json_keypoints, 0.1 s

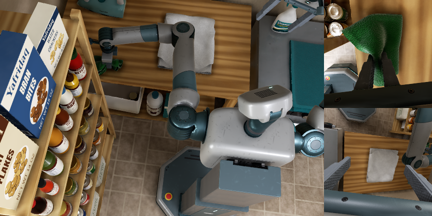R 439 -43 1455, 0 31 -95, 0 95 31, 128. L 465 623 918, 2 6 -100, 99 11 2, 17. Camera -326 325 2403, 37 0 -93, 12 -99 5
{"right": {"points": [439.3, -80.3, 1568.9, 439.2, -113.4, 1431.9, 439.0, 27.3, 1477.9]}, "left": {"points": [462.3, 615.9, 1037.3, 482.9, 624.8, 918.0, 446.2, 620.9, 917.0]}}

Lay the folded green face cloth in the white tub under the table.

{"right": {"points": [438.7, -81.5, 1568.9, 438.7, -114.4, 1431.8, 438.5, 26.2, 1478.0]}, "left": {"points": [465.7, 605.6, 1107.6, 467.6, 609.2, 986.8, 439.1, 604.6, 989.7]}}
